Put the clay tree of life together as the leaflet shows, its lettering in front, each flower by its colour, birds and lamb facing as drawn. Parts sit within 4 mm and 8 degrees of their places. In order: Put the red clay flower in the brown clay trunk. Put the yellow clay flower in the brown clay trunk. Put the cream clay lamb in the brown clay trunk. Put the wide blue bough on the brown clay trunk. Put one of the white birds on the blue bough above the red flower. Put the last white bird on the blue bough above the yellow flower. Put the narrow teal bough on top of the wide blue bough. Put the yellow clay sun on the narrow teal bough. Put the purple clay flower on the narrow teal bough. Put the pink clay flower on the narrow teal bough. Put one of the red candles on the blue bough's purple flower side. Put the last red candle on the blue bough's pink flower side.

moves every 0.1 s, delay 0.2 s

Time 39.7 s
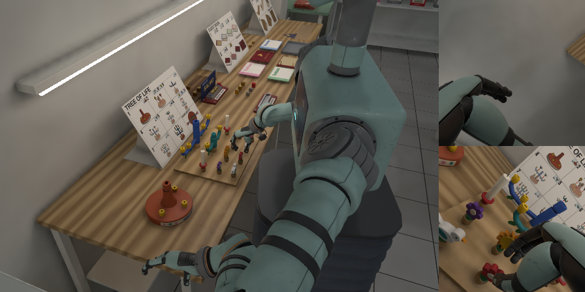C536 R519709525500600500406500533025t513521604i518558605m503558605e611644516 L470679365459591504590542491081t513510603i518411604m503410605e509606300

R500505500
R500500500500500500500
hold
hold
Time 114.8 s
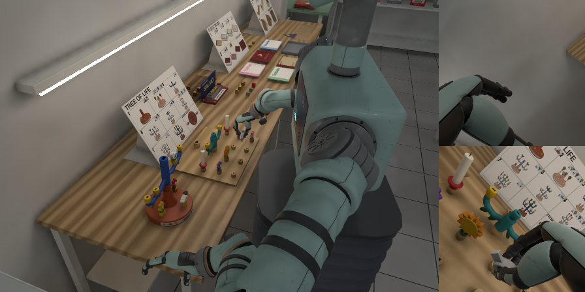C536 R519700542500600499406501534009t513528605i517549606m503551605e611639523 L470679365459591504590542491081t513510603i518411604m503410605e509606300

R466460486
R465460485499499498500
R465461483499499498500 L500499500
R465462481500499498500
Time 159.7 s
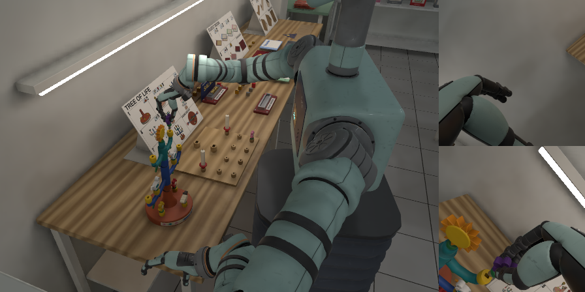C536 R457645482499600498404499529007t514528605i519547607m504549605e519628534 L469679365459591504591542491081t513510603i518411604m503410605e509606300

R501503500
R501503500
hold
hold
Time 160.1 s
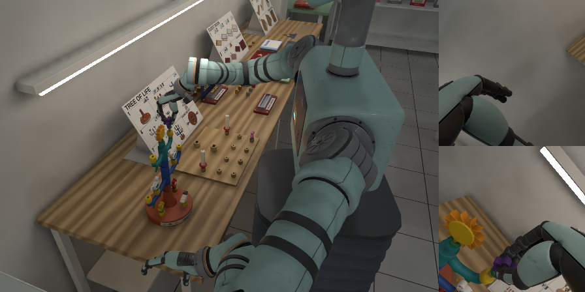C536 R457647482498600498404498528007t514528605i520547607m504549605e521629534 L469679365459591504591542491081t513510603i518411604m503410605e509606300

hold
R502502501
R502505500
R502505500
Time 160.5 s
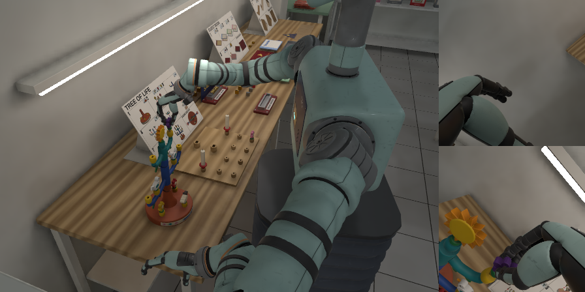C536 R457648482498600498404499528007t514528605i520547607m504549605e521630533 L469679365459591504591542491081t513510603i518411604m503410605e509606300

R501503500
R501501500
hold
hold
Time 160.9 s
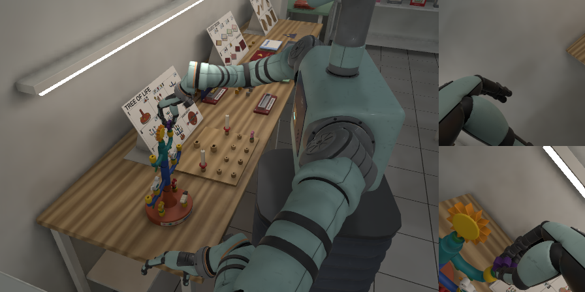C536 R457650482498600498404498528007t514528605i520547607m504549605e522631533 L469679365459591504591542491081t513510603i518411604m503410605e509606300

Rt502511497i498490496
Rt501504499i499497499m500499500
Rt500499500i500501500m500501500
Rt500499500i500501500m500502500
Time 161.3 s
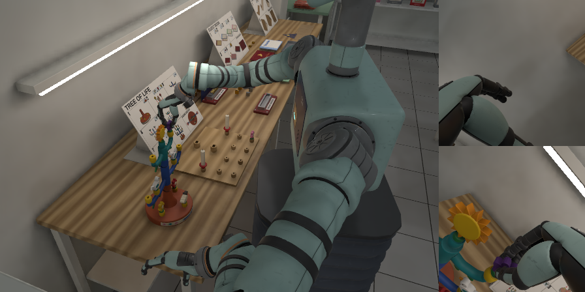C536 R457650482498600498404498528008t514528605i519547606m504549605e522631533 L469679365459591504591542491081t513510603i518411604m503410605e509606300

Rt500498500i500502500m500502500
Rt500498500i500502500m500503500
Rt500495500i500507500m500506500
Rt500493500i500511499m500508500
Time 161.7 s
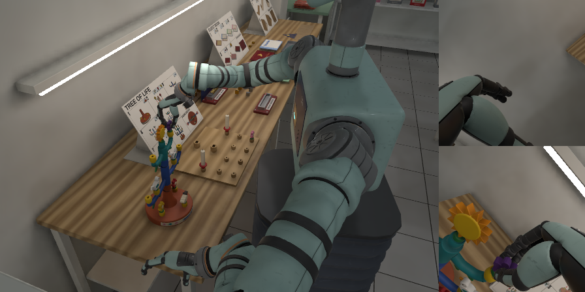C536 R457650482498600498404499528012t513526605i519550607m504551606e522631533 L469679365459591504591542491081t513510603i518411604m503410605e509606300

Rt500496500i499508499m500505500
hold
hold
Ri499500500
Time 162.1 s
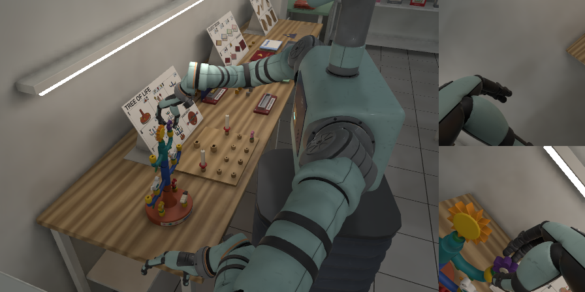C536 R457650482498600498404499528026t513520605i519559606m504558606e522631533 L469679365459591504591542491081t513510603i518411604m503410605e509606300

hold
R501495500t499500500
R501491500
R501487501
R502484503
R505488514e506495507
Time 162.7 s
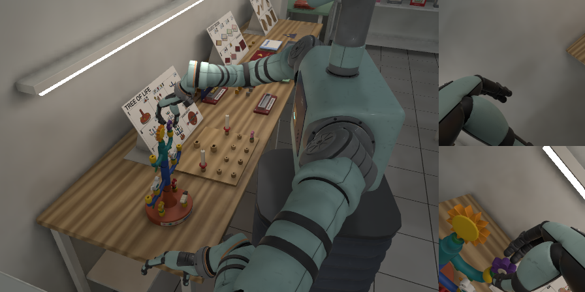C536 R457649482498600498404499528026t513520605i518559606m504558606e522630533 L469679365459591504591542491081t513510603i518411604m503410605e509606300

R508493527
R512495539500501500500
R515495547
R516496550501501500500e540491522
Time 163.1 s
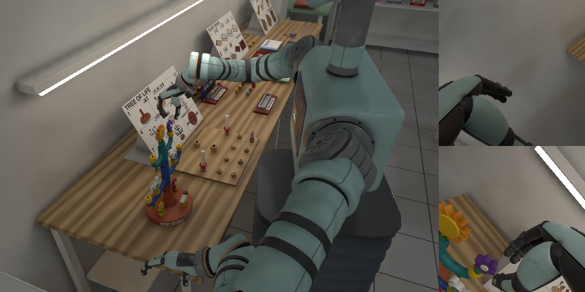C536 R458644488498600498404498528026t512520605i518559606m504558606e525628538 L469679365459591504591542491081t513510603i518411604m503410605e509606300

R518498549e542493518
R521500546501501500500e545492516
R525503543501502500500e547493512
R529508540e549496507
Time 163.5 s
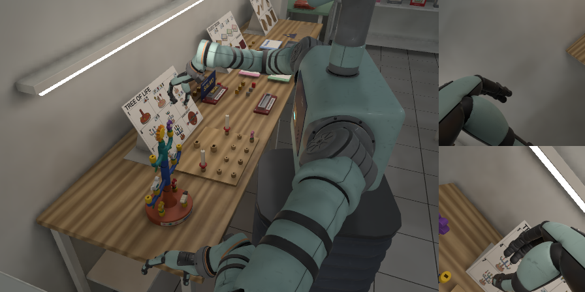C536 R465643509498600498404498529026t512520605i518559606m504558605e543624548 L469679365459591504590542491081t513510603i518411604m503410605e509606300

R533512536501502499500e551501502
R535516533
R535519532
R535522530
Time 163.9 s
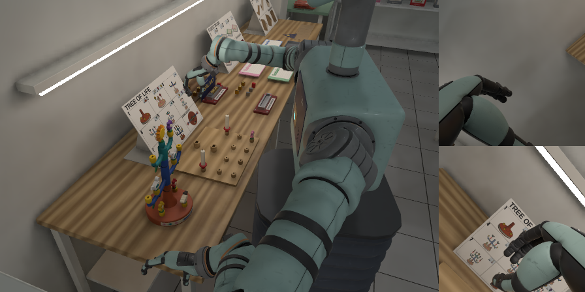C536 R477647527498600498405498531026t512520605i518559606m504558606e565622552 L469679365459591504591542491081t513510603i518411604m503410605e509606300

R535523529501501499500
R535525527e540514480
R535527524501501499500
R535529522
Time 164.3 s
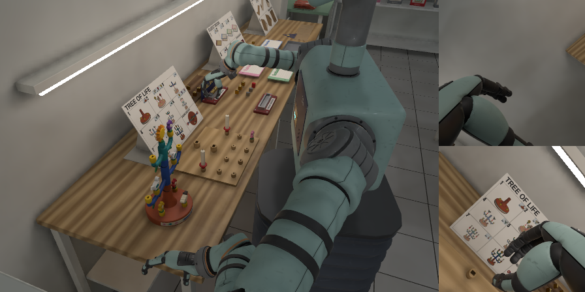C536 R492656541498600499405499532026t512520605i518559606m504558606e586626547 L469679365459591504590542491081t513510603i518411604m503410605e509606300

R535529520
R535530518501501499500
R536531517
R535531516
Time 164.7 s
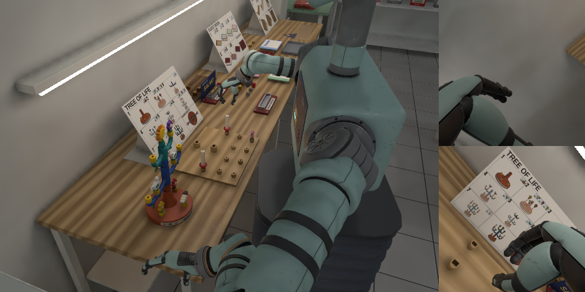C536 R507669552499600499405499532026t512520605i518559606m504558606e602631537 L469679365459591504590542491081t513510603i518411604m503410605e509606300

R535531514500501500500
R533529512e516504480
R528526510
R522520508
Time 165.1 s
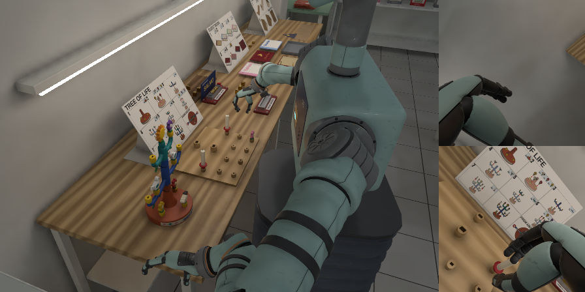C536 R523684559499600500406499533026t512520605i518559606m504558605e613633527 L470679365459591504590542491081t513510603i518411604m503410605e509606300

R516514506
R508507503
hold
hold
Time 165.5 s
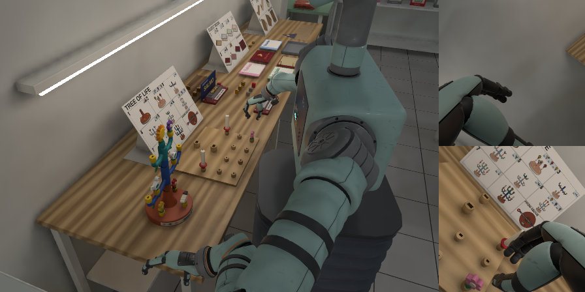C536 R533694563499600500406499534026t512520605i518559606m504558605e617633522 L470679365459591504590542491081t513510603i518411604m503410605e509606300

hold
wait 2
R498498499
hold
hold
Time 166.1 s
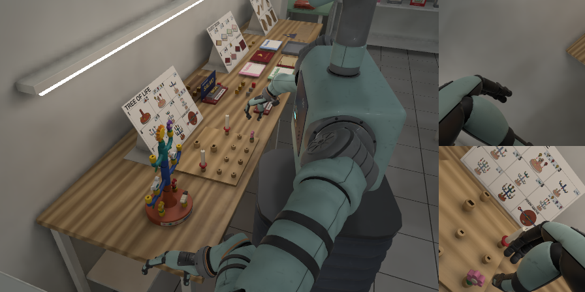C536 R534694564499600500406500534026t512520605i518559606m504558605e617633522 L470679365459591504590542491081t513510603i518411604m503410605e509606300

hold
R500508500500500499500
R500519499
R499527499
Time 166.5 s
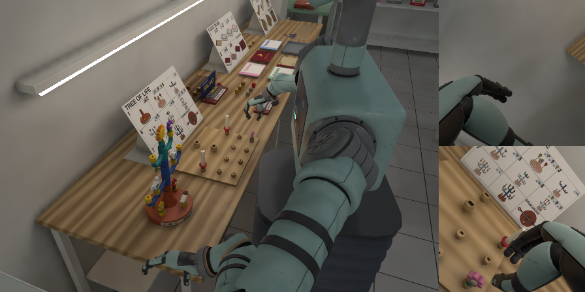C536 R533695564500600500406500534026t512520605i518559606m504558605e617633522 L470679365459591504590542491081t513510603i518411604m503410605e509606300

R499531500
R500530500
R500525500e491515492
R500517499e493512493
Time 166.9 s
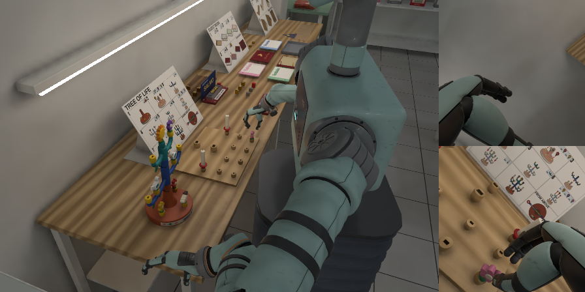C536 R533707563500600499406500534026t512520605i518559606m504558605e613639520 L470679365459591504590542491081t513510603i518411604m503410605e509606300

R500510499e496506497
R500505500e498502499
Re499501499
hold
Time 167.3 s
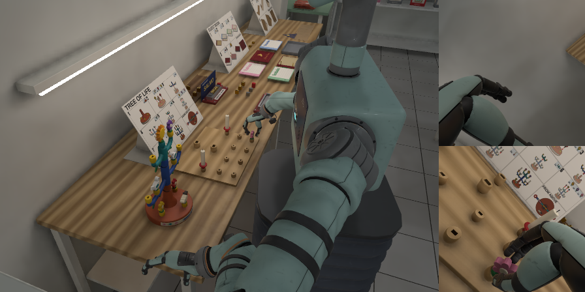C536 R533715563500600500406500534026t512520605i518559606m504558605e610644518 L470679365459591504590542491081t513510603i518411604m503410605e509606300

hold
Rt500504500i500496500m500497500
Rt500506500i500493500m500494500
Rt500506500
Rt500506500i500493500m500494500
